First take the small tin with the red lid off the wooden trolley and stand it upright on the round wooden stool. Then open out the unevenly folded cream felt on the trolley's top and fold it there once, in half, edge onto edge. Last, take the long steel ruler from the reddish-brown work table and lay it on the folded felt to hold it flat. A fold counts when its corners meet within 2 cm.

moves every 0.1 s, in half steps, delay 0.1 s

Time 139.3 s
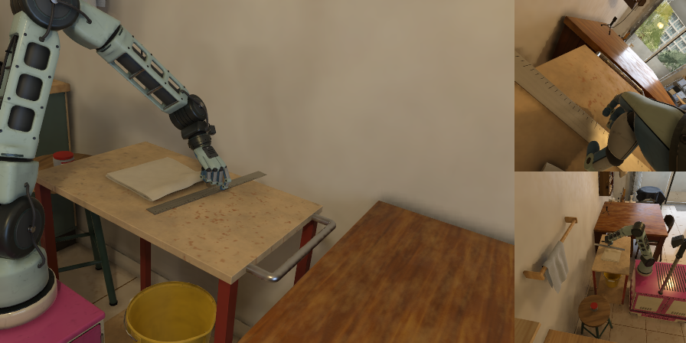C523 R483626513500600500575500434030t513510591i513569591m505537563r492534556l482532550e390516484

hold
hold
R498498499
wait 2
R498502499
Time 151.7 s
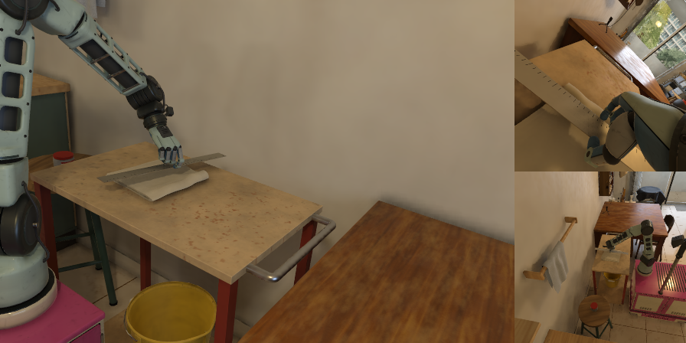C523 R449617523500600500574500433020t514516592i514560592m505538553r492536547l482535543e380510468

R467510508
R476514506
R480518504
R485518503
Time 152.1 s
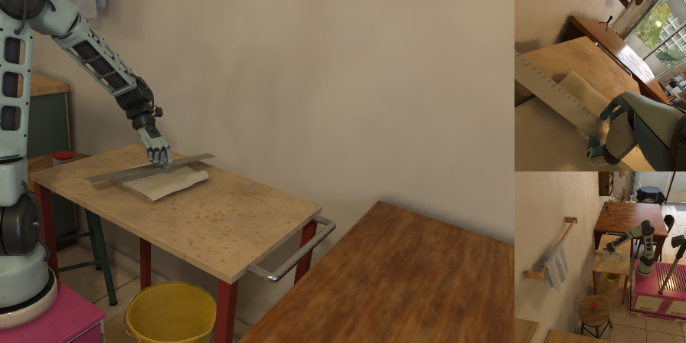C523 R442619525500600500574500433020t514516592i514560592m505538553r492536547l481535542e378510469

R490516502
R494510500
hold
hold
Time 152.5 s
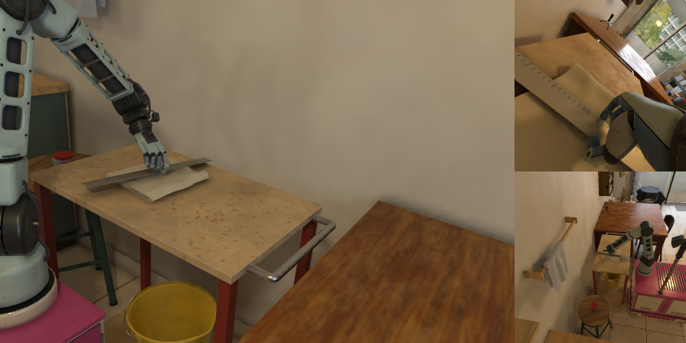C523 R439624526500600500574500433020t514516592i514560592m505538553r492536547l481535542e378511472

hold
hold
hold
R501496498
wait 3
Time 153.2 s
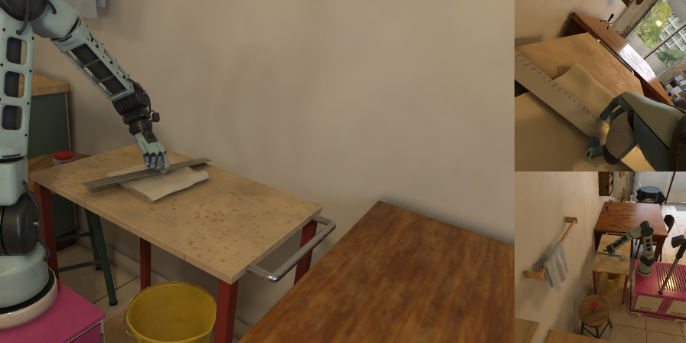C523 R439624526500600500574500433020t514516592i514560592m505538553r492536547l481535542e378511472

R498500499
R498506499
R498510499
R498510499
R498508499
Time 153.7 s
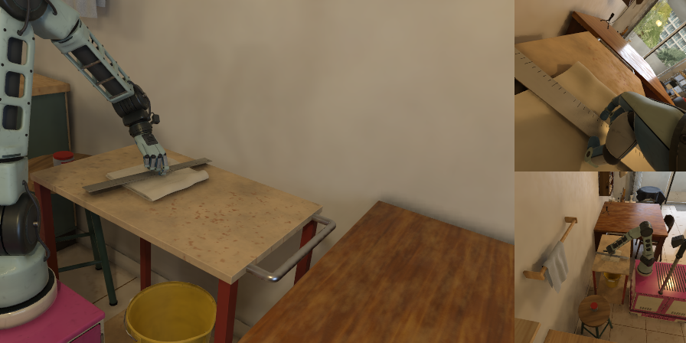C523 R439625526500600500574500433020t514516592i514560592m505538553r492536547l481535542e378511473

R498508499
R498496499
hold
hold
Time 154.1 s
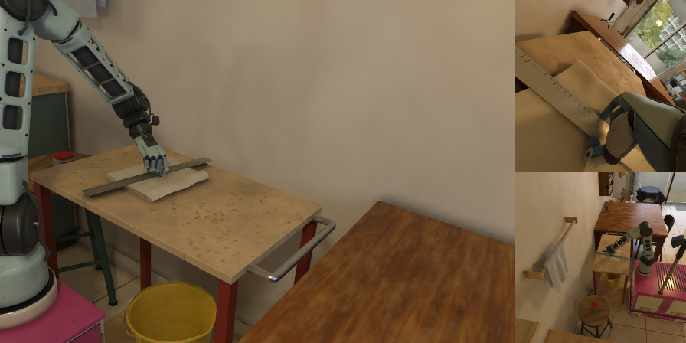C523 R439626526500600500574500433020t514517591i514560592m505538553r492536547l481535542e378511474

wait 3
Rt500510497i501490497
Rt500504499i500496499
Rt500499500i500501500
Rt500498500i500502500
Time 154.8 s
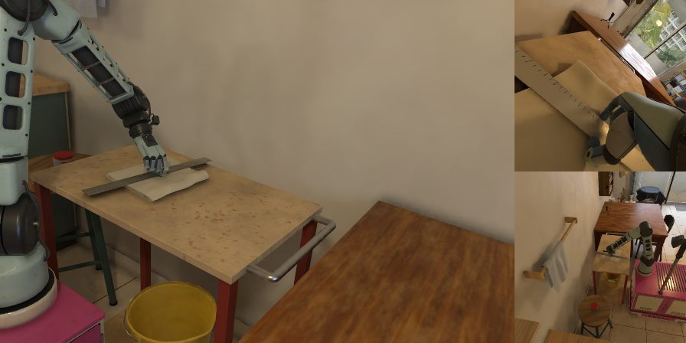C523 R439626526500600500574500433020t514517591i514560592m505538553r492536547l481535542e377511473

Rt500496500i500504500
Rt499494500i499507500m500500501r500499501l500500501
Rt498494500i499508499m500499504l501498502
Rm500500505r500498505l500499503
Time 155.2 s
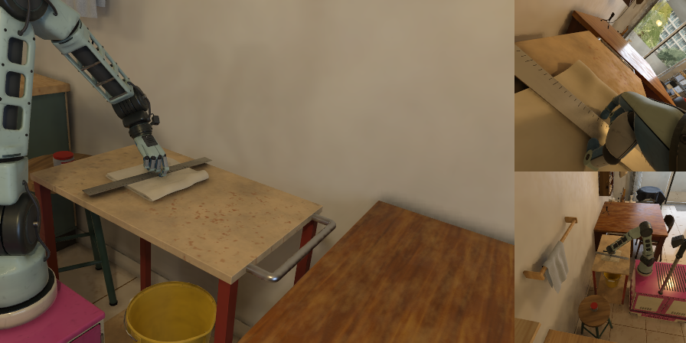C523 R439626526500600500574500433025t514513591i514564592m505538553r492536547l481535543e377511473

Rm500500505r500499503l501498505
Rt501500500m500500505r500499506
Rm500499504
Rr500499504l500500502
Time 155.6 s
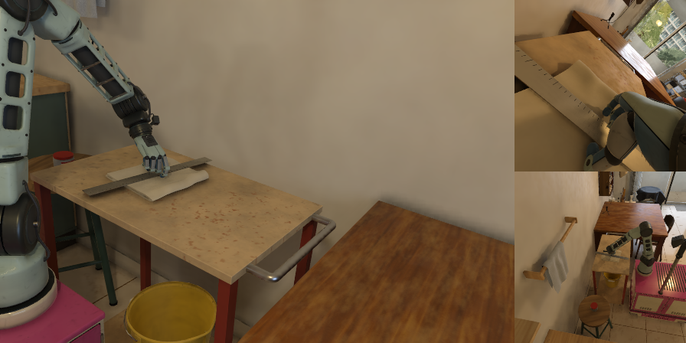C523 R439626526500600500574500433032t512509591i513570591m505537559r492534551l482533547e378511473

Rr500500502
hold
Rl500500501
hold
R500484500
R500466500
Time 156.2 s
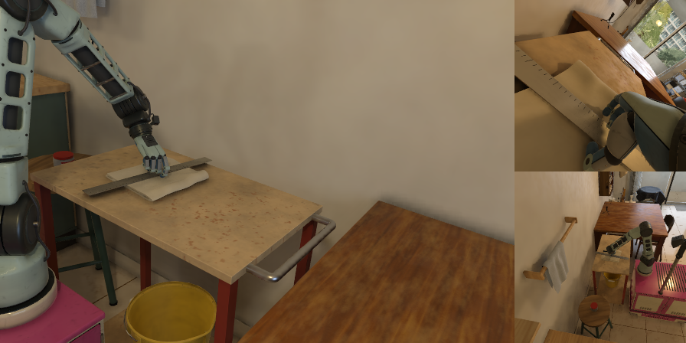C523 R439626526500600500574500433031t513509591i513570591m505536562r492534555l482533550e378511473

R498456499
R497450497
R494440500
R492432503
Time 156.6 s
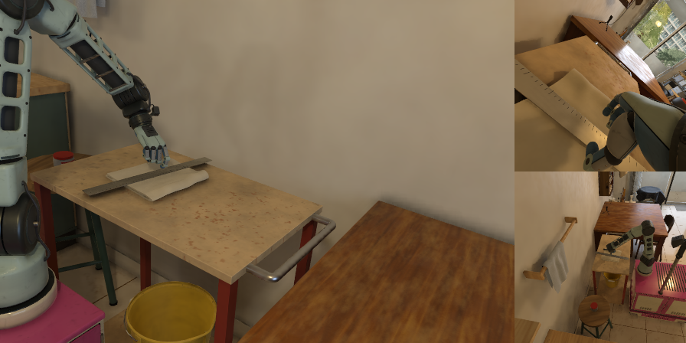C523 R439617526500600500575500433031t513509591i513570591m505536562r492534555l482533550e378509467

R489420507
R488414508
R486412507
R488416505
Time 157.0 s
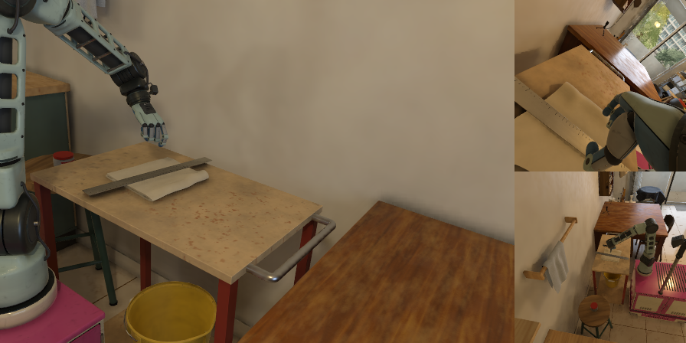C523 R438603527500600500574500433031t513509591i513570591m505536562r492534555l482533550e379508457

R490432505
R493452505
R496474502
hold
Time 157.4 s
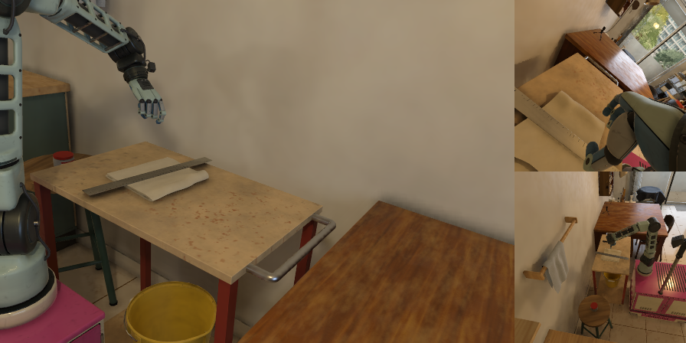C523 R435586529500600500575501433031t513509591i513570591m505536562r492534555l482533550e380507451

hold
hold
hold
hold
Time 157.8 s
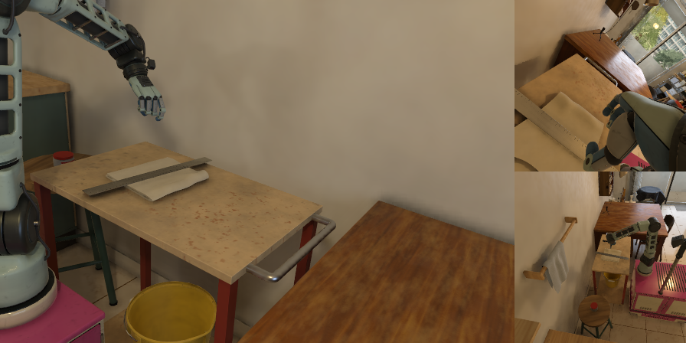C523 R435586529500600500575500433031t513509591i513570591m505536562r492534555l482533550e380507451

hold
hold
hold
hold
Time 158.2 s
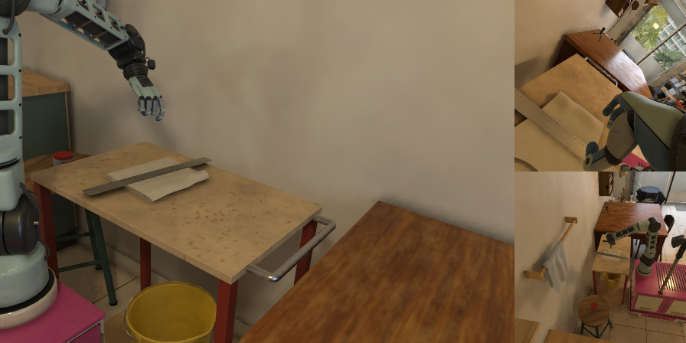C523 R435586529500600500575500433031t513509591i513570591m505536562r492534555l482533550e380507451

done
